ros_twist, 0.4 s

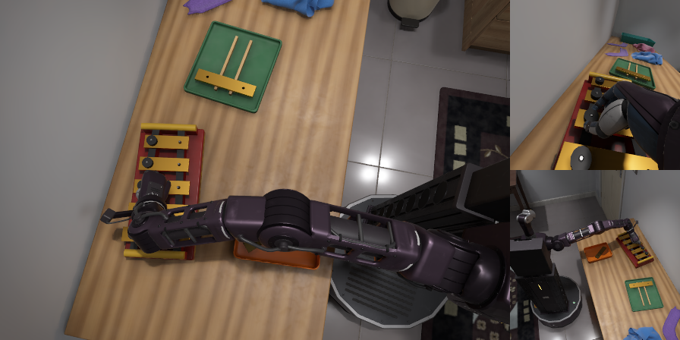R 144 -799 84, 6 -50 -87, -99 -13 1, 11, tips 12 24 104, 12 56 106, 6 38 53, -8 35 47, -18 35 43. Base. Camera 195 -478 892, -23 -10 -97, -38 93 -1

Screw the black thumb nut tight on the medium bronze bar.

twist: {linear: {x: -0.005, y: -0.003, z: 0.000}, angular: {x: 0.27, y: 0.14, z: 1.55}}
gripper: {position: 0.018}
thumb: {thumb_x: -0.006, thumb_y: -0.032, thumb_z: 0.005}
index: {index_x: -0.003, index_y: 0.035, index_z: 0.006}
middle: {middle_x: 0.000, middle_y: 0.000, middle_z: 0.000}
ring: {ring_x: 0.000, ring_y: 0.000, ring_z: 0.000}
little: {little_x: 0.000, little_y: 0.000, little_z: 0.000}
cmd_vel: {linear: {x: 0.000, y: 0.000}, angular: {z: 0.000}}
